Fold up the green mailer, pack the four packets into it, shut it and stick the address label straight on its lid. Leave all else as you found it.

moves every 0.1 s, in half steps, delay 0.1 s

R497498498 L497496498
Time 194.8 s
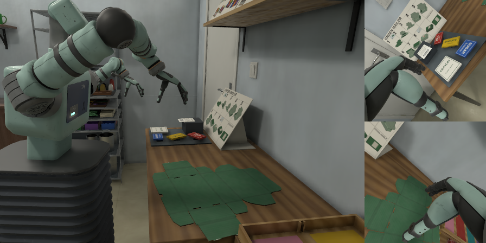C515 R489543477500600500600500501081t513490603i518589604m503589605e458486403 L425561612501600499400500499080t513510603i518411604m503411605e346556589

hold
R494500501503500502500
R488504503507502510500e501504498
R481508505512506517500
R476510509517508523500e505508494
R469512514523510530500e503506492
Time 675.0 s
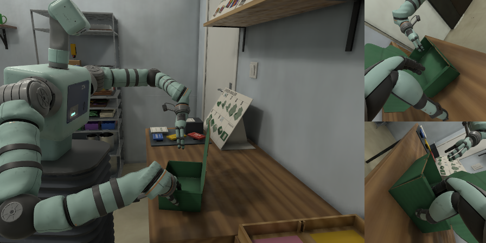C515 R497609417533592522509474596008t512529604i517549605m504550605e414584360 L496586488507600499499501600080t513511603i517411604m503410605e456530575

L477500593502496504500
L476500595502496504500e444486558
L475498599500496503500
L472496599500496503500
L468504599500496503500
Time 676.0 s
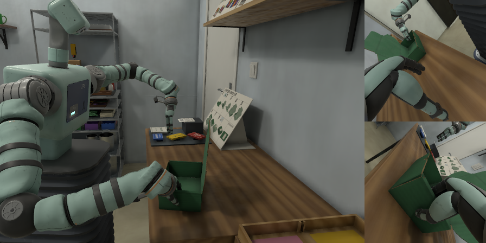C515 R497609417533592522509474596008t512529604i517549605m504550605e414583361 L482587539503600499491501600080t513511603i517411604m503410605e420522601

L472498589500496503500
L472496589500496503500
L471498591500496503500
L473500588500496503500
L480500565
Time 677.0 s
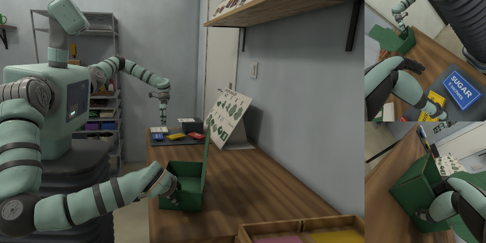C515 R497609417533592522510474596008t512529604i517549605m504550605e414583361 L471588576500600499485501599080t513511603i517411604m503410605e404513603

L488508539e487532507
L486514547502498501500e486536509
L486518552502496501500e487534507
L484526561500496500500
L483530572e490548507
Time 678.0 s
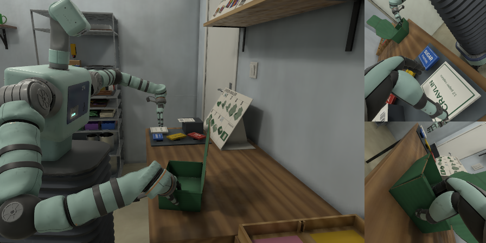C515 R497609417533592521509474596008t512529604i517549605m504550605e415584360 L464601606499600499481501598080t513511603i517411604m503410605e398534606

hold
hold
hold
L500498497
hold
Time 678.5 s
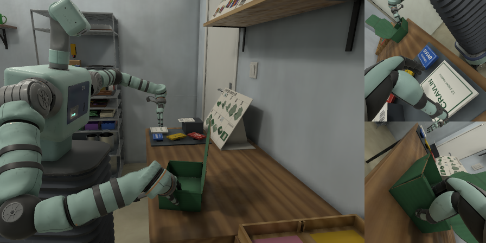C515 R497609417533592521509474596008t512529604i517549605m504550605e415584360 L464601605499600499481501598080t513511603i517411604m503410605e398534606

L498496496
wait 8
Lt500501500i500498500
Lt500506498i500492497m500495498
Lt499513493i500485491m500488493
Lt500517488i500482487m500486490
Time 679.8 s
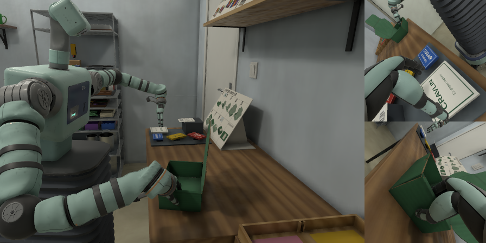C515 R497609417533592521510474596008t512529604i517549605m504550605e415584360 L464600605499600499481501598080t512514602i518406602m503408604e398534606

Lt499514489i500487490m500487490
Lt499508492i500491491m500489491
Lt499504496i500496496
Lt501502498
Li500502501m501500500
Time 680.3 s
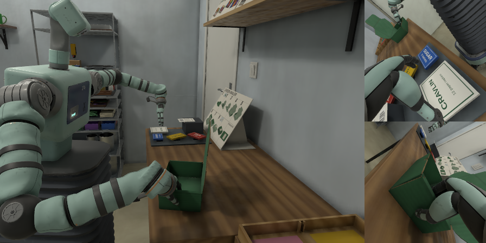C515 R497609417533592521510474596008t512529604i517549605m504550605e415584360 L464600605499600499481501598080t511531590i518390590m503390591e398534606

L497504498t501497503m501500500
L495514496t501494504i500506503m500502501e498522499
L495520496t500498502i500503502m500502502
L494522495t500497502m500501501e494530498
L495524496t500489506i500507504m500505502
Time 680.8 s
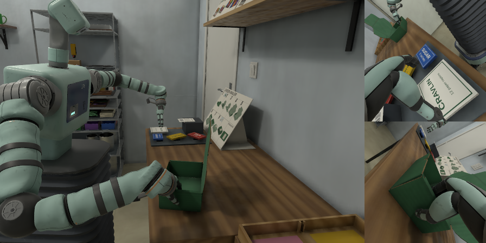C515 R497609417533592521510474596008t512529604i517549605m504550605e414584361 L464604604499600499481501598080t513527592i517394592m504392592e397539606

L497522498t500499500i500499500m500501500
Rt502502500i500498499 L498520499t500493504i500505503m500504502e498530496
L497522498t500506497i500497499m500499501
L497516498t500500501i500502502m500500501
Lt500492504i500507503m500503501
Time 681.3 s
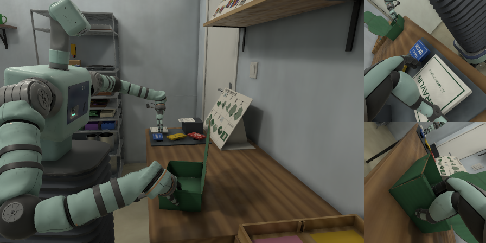C515 R497609417533592521509474596008t513529604i517549605m504550605e415584360 L464611604499600499481501598080t513523595i517397595m504394594e397546605

Lt500504498i500498499m500500501
Lm500499500
Lt500507496i500496498
Lt500496503i500505504m500505504
Lt500489507i500512508m500511508
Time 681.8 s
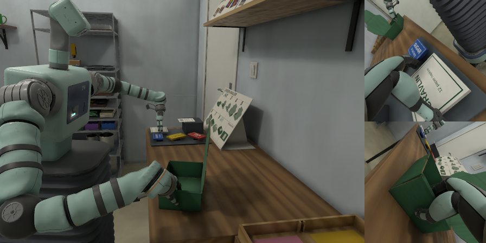C515 R497609417533592521509474596008t513529604i517549605m504550605e415584360 L464612604499600499481501598080t513526594i517396594m504394595e397546605

Lt500489507i500512508m500512508
Lt500492505i500513507m500512507
Lt500500501i500501500m500512504
L498498499t500504497i500505502m500499499
Lt500498499i500507502
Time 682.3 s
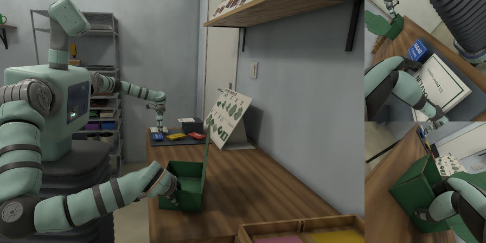C515 R497609417533592522510474596008t513529604i517549605m504550605e415584360 L464611604499600499481501598080t513521599i517406602m504408604e397546605

Lt500492502i500507502m500497498
Rt500503499m500498499 Lt500496501i500503500m500500499
Lm500501500
Lt500498501i500503501
Lt500497501i500504501m500501500
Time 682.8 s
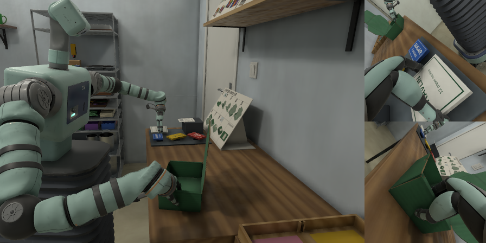C515 R497609417533592521510474596008t512529604i517549605m504550605e415584360 L464611604499600499481501598080t513519599i518407602m504406602e397546605

Lt500496501
L497498500t500494502i500505501
L497494500
L497490500
L497486498
L497480498t500494502i500507502m500507503
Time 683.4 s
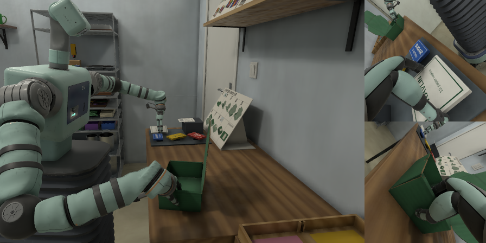C515 R497609417533592521509474596008t512529604i517549605m504550605e415584360 L464610604499600499481501598080t513516600i518410604m504407602e397544606

L496472499t500494502i500509503
L497466498t500494502i500507502m500506503e494490501
L497466498t500494502i500506501m500505502e493500500
L499468484t500495502
L504470465t500505500i500495498m500501500
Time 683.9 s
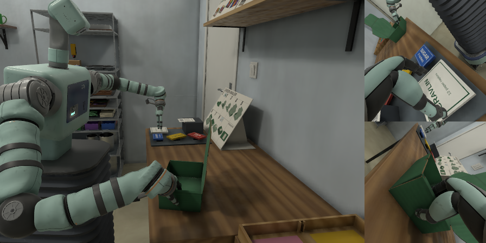C515 R497609417533592521510474596008t512529604i517549605m504550605e414584361 L464602602499600500481500598074t513506603i517423607m504416606e395541606

L511468453500502500500t500503500
L512468451t500501500
L511468453498502499500t500497501
L507472455498502499500t500496502
L510478444500504500500t500497501
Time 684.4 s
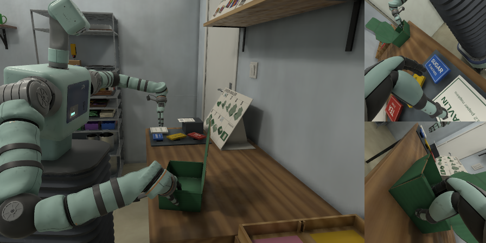C515 R497609417533592521510474596008t512529604i517549605m504550605e415584361 L467595590499600500483500599080t513508604i518416605m504415605e395536606

L519486426500504500500
L526492417498504499500
L526496417498504499500
L525496418498506499500
L526496419498506499500t500501500
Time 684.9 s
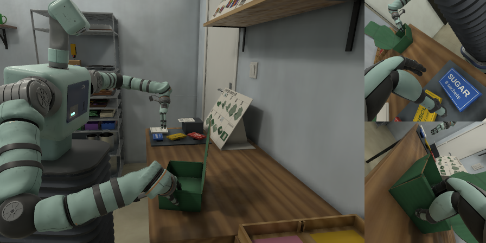C515 R497609417533592521510474596008t512529604i517549605m504550605e415584361 L473593569499600500488500599077t513505605i518416605m504415605e403540605

L527498418498504499500t500501500
L529498416498504499500
L527496415498506499500
L526494417498506499500
L526494417498504499500
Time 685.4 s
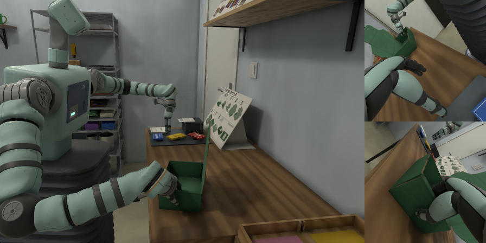C515 R497609417533592521510474596008t512529604i517549605m504550605e414584361 L481593546499600500493500600078t513506605i518416605m504415605e417549600

L525498418498504499500
L523496417498506499500
L523492417500506500500
L522492419500504500500
L522496419500504497500
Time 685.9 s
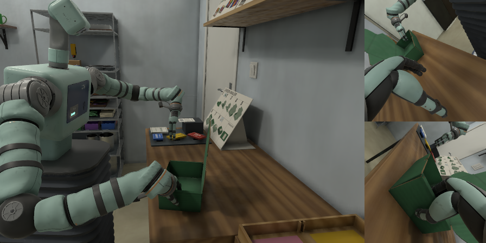C515 R497609417533592521510474596008t512529604i517549605m504550605e414584360 L489593524498600500498500600078t513506605i518416605m504415605e433555590

L522498419500506497500
L523496420498506499500
L523496420498504499500
L523496417498504499500
L523496417498504499500
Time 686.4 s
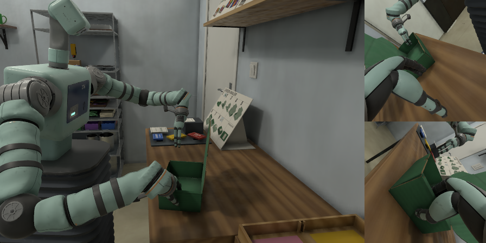C515 R497609417533592521510474596008t512529604i517549605m504550605e414584360 L496593501499600500503500600078t513506605i518416605m504415605e448559575

L526494417498504499500
L519494422500504497500
L511496430
L504496435498502499500
L500498437
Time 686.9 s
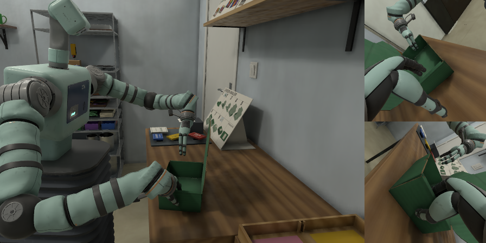C515 R497609417533592522510474596008t512529604i517549605m504550605e414584360 L500592480499600500506500600078t513506605i518416605m504415605e459559558

L499498436498502499500
L500498434
L503498434501502498500
L504498432
L502504441498502499500
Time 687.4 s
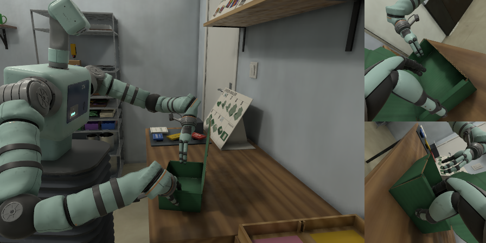C515 R497609417533592522510474596008t512529604i517549605m504550605e414584360 L502593459499600500508500600078t513506605i518416605m504415605e464558542

L501508456
L501510463
L501510466
L501506476
hold
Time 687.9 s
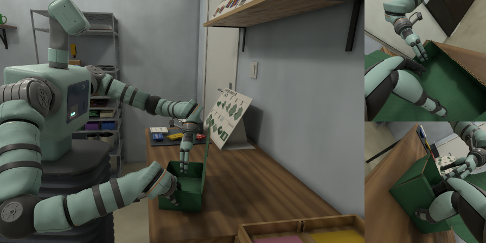C515 R497609416533592522510474596008t512529604i517549605m504550605e414584360 L502596450499600500509500600078t513506605i518416605m504415605e464559532

L497498500
hold
hold
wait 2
L496496505
hold
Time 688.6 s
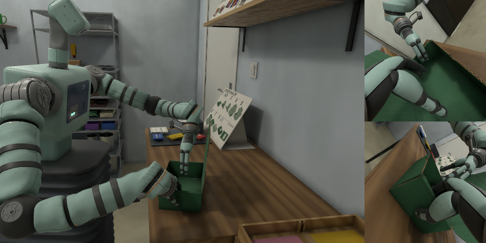C515 R497609417533592522510474596008t512529604i517549605m504550605e414584360 L502596450499600500509500600078t513506605i518416605m504415605e464559532

hold
L498498499
L499502484
L502506471
L501504478
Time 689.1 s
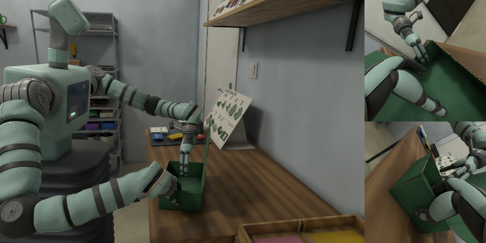C515 R497609417533592522510474596008t512529604i517549605m504550605e414584360 L503597447499600500509500600078t513506605i518416605m504415605e464559528

hold
hold
hold
hold
L493488522t500503499i500497500m500497500
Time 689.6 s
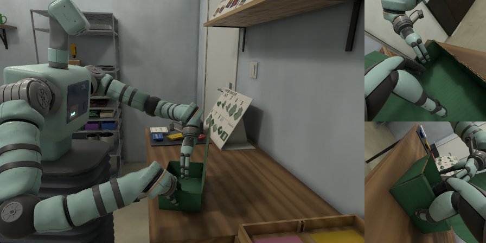C515 R497609416533592522510474596008t512529604i517549605m504550605e414584360 L503597446499600500509500600078t513506605i518415605m504415605e464559527

L488476542t500508497i500491497m500491498
L487470550t500514494i500487494m500486495
L487472553t502516491i500484491m500483491
L494480571t499516489i500483488m500485489
L498488592500498500500t498510492m500490492e484508571
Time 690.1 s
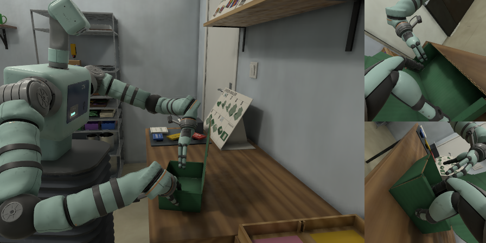C515 R497609417533592522509474596008t512529604i517549605m504550605e414584360 L501592460500600499508501600080t514524596i518399598m504397597e464558542

L495490602499496502500t499506495i500493493m500494495
L491490604500496503500
L491492604
L492494602502498501500
L483498598500496500500
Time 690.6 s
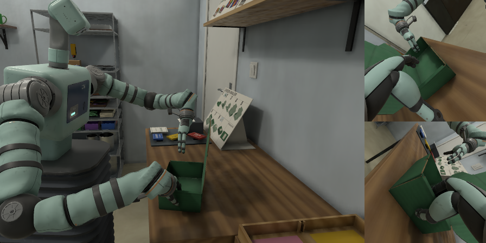C515 R497609417533592522509474596008t512529604i517549605m504550605e414584360 L499590490500600499505501600080t513529591i518392591m504391592e456559564

L471502594500494503500
L468502591500494503500
L468500591502496501500
L470502593502496501500
L471502591500494500500
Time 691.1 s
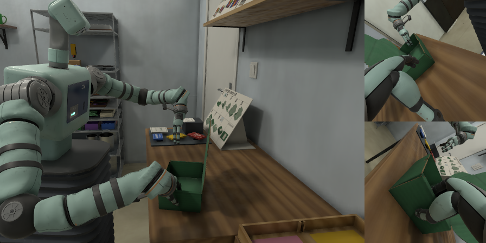C515 R497609417533592522509474596008t512529604i517549605m504550605e414584361 L492591513500600500500500600080t513529591i518392591m504391592e441557584

L470502588499494502500
L470500588500494503500
L472500589502494501500e440484542
L469498590502496501500
L466498590502496501500
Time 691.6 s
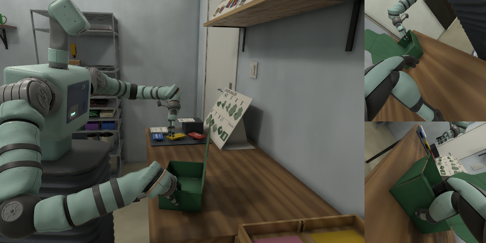C515 R497609417533592522509474596008t512529604i517549605m504550605e414584360 L484592537500600499495501600080t513529591i518392591m504391592e423552597

L464498591500494500500
L465502592500494500500
L471502591502494501500
L472502589502494501500
L470504588502494501500
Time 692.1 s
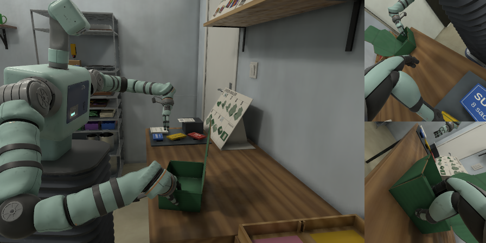C515 R497609417533592522509474596008t512529604i517549605m504550605e414584360 L476593562500600499489501599080t513529591i518392591m504391592e406542605

L470502588502494501500
L472502589502494501500
L474500591502494501500
L472502587500496500500
L475514572500496500500
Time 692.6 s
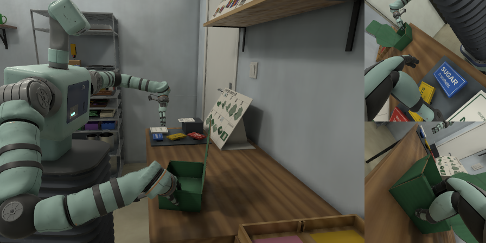C515 R497609417533592522509474596008t512529604i517549605m504550605e415584360 L469594586500600499484501599080t513529591i518392591m504391592e396536606

L482526557499496502500
L485528549
L486528547500498500500
L485528546498498499500
L486528542
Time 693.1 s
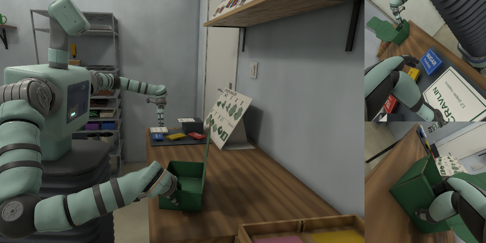C515 R497609417533592521510474596008t512529604i517549605m504550605e415584360 L465602601500600496481504598080t513529591i518392591m504391592e395542606

L492516524
L498502506
hold
L497496498
L497498498t500498502i500503503m500503503
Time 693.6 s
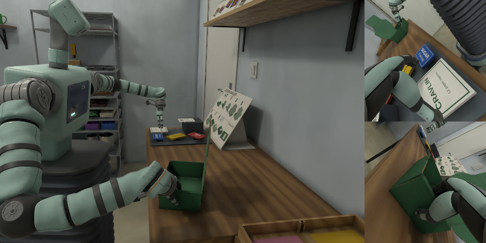C515 R497609417533592521510474596008t512529604i517549605m504550605e415584360 L464605604500600497481503598080t513529591i518392591m504391592e396544606

L497508498t500498501i500502501m500501500
L495518496t500495503i500504502m500503501
L492520497t500499500i500502501m500501500
L494518495t500499500i500503502m500502501
L495518496t500497502i500504503m500502502
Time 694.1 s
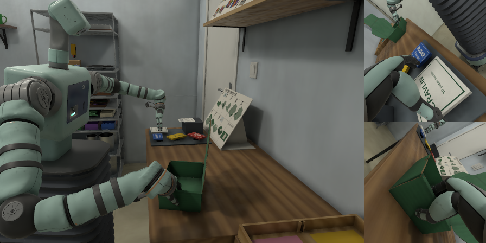C515 R497609417533592521510474596008t512529604i517549605m504550605e415584360 L463610604500600497481503598080t513526593i517396594m504394594e396547605

L497518498t500495503i500505503m500503501
L497510498t500501500i500498499m500500501
hold
hold
hold
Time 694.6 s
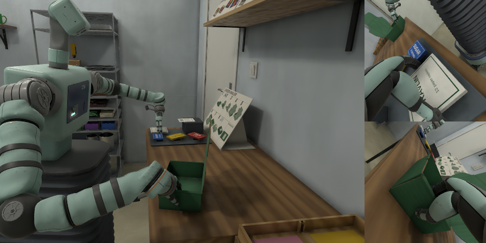C515 R497609417533592521510474596008t512529604i517549605m504550605e415584360 L463613604500600497481503598080t513526594i517396594m504395595e396549605

hold
hold
hold
L498496496
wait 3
Lt500495504i500505504m500506504
Lt500489507i500511508m500511508
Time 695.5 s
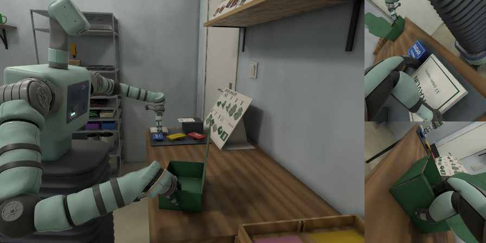C515 R497609417533592521510474596008t512529604i517549605m504550605e415584360 L463613603500600497481503598080t513526594i517396595m504396596e396549605

Lt500489507i500512508m500512508
Lt500491505i500513507m500512506
Lt500500501i500504501m500506503
Lt500504497i500507503m500501500
Lt500499499i500507503
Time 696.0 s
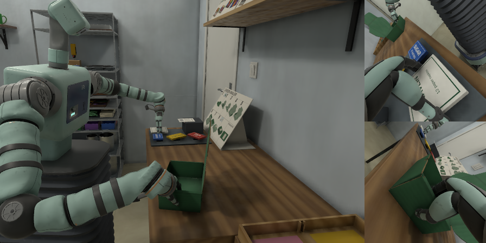C515 R497609417533592521510474596008t512529604i517549605m504550605e415584360 L463612603500600497481503598080t513522598i518406602m504407604e396549605

Lt500493502i500508503m500501499
Lt500491503m500503500
Lt500491504i500510504m500506502
hold
Lt500494502i500511504
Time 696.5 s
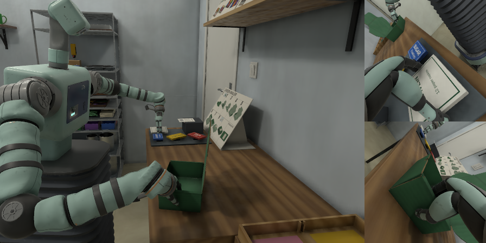C515 R497609417533592521510474596008t512529604i517549605m504550605e415584360 L463612603500600497481503598080t513518599i518406602m504408604e396549605

Lm500504501
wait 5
L498496499
L498494499
L498492499
L498490499
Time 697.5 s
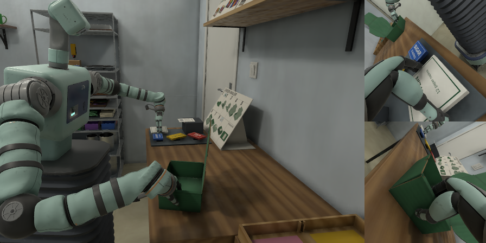C515 R497609417533592521510474596008t512529604i517549605m504550605e415584360 L463612603500600497481503598080t514517600i518406602m504408604e396548605

L498490499t498495502i499510504
L500492497
hold
L497494498
hold
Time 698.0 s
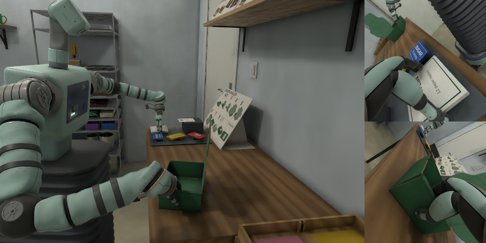C515 R497609417533592521510474596008t512529604i517549605m504550605e415584360 L463611603500600497481503598080t513517600i518406602m504408604e395548605

L498496499
hold
L498494499
L497490500
L498488499
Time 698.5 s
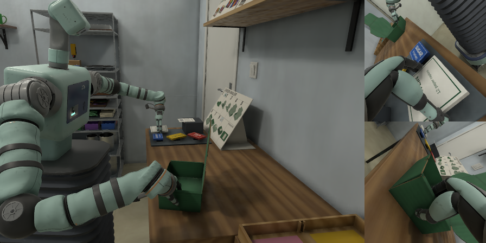C515 R497609417533592521510474596008t512529604i517549605m504550605e415584360 L463610603500600497481503598080t513517600i518406602m504408604e395547605

L500486497
L498486499
L498486499
L498488499
L498490499
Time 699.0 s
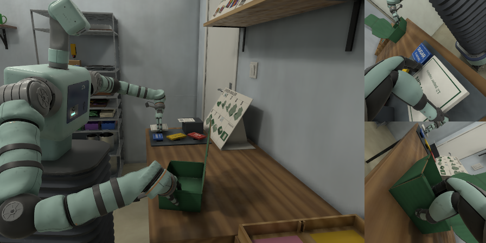C515 R497609417533592521510474596008t512529604i517549605m504550605e415584360 L463607603500600497481503598080t513517600i518406602m504408604e395546605

L498492499
hold
hold
L498486496
L498476496
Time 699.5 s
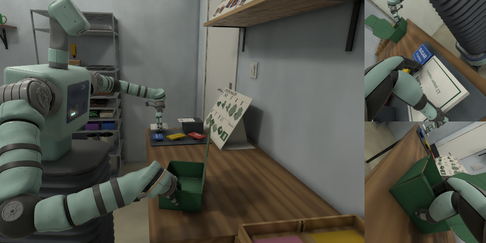C515 R497609417533592521510474596008t512529604i517549605m504550605e415584360 L463606603500600497481503598080t513517600i518406602m504408604e395545606

L497472498
L498472496
L502472481t499494502i499509504m501505501e497502500
L508472466
L510474457500502500500
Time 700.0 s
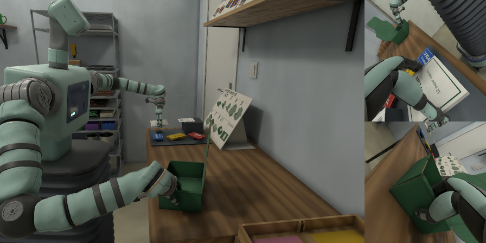C515 R497609417533592521510474596008t512529604i517549605m504550605e415584360 L464599599500600497481503598080t513517600i518406602m504408605e394542606

L512474454
L512474454498502499500
L511476453498502499500
L514484443500504500500
L519492429499504502500
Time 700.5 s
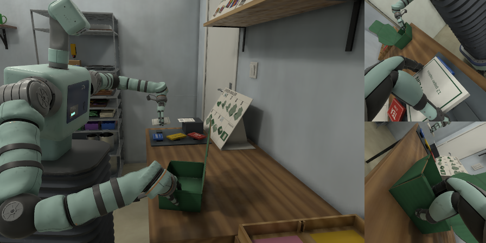C515 R497609417533592521510474596008t512529604i517549605m504550605e415584360 L468594588500600497483503599080t513517600i518406602m504408605e396540606

L523494424497504500500
L524496423498506499500
L523496424
L523494424498504499500
L523494424498506499500
